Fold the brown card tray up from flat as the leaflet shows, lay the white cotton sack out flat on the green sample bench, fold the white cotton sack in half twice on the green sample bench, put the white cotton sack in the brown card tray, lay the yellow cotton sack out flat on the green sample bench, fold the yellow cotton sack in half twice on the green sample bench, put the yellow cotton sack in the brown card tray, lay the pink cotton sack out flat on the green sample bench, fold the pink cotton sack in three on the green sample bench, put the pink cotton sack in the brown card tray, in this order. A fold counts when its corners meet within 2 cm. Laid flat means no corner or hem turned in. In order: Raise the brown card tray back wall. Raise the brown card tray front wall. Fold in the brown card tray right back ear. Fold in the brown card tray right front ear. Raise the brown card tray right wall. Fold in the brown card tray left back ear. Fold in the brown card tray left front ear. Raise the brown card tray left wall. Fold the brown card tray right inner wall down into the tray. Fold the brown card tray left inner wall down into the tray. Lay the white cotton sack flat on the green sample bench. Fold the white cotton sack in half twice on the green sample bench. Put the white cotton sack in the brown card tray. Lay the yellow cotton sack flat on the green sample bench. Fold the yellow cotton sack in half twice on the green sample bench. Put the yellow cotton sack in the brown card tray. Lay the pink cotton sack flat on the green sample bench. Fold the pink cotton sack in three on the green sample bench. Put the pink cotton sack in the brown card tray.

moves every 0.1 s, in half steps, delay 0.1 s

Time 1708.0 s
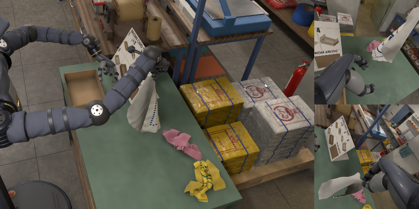C545 R521736530500600500541500591000t513538625i518549625m506544623r490543556l478542551e467716449 L464782568505562422407474473050t515486624i524421625m506421625r490460567l479461560e359750610

hold
hold
hold
hold
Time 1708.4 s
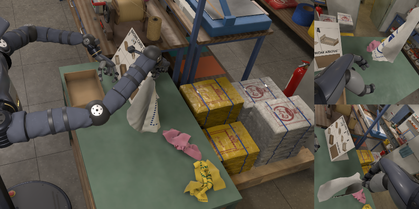C545 R521736530500600500541500591000t513538625i518549625m506544623r490543556l478542551e467716449 L464782568505562422407474473050t515486624i524421625m506421625r490460567l479461560e359750610

hold
hold
hold
hold
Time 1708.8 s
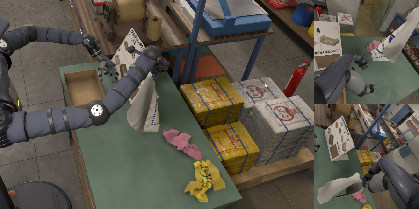C545 R521736530500600500541500591000t513538625i518549625m506544623r490543556l478542551e467716449 L464782568505562422407474473050t515486624i524421625m506421625r490460567l479461560e359750610

hold
hold
hold
hold
